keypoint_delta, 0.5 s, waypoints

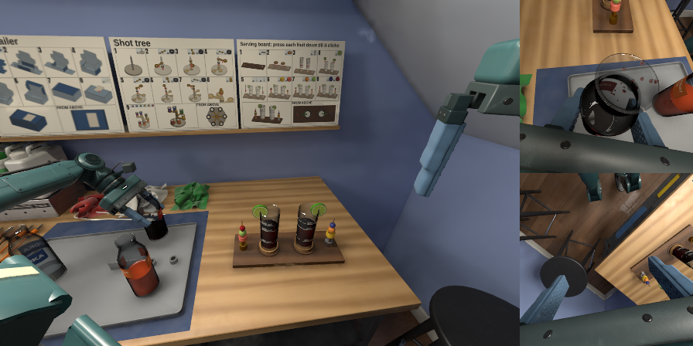R 225 103 143, 0 100 0, -90 0 44, 110. L -319 384 445, 67 74 -5, -18 9 -98, 57. Base. Head 26 29. Camera 509, 0 48 88, 100 0 0

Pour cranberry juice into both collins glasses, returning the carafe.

R500500500 L623474495460539564472508531 B500500500
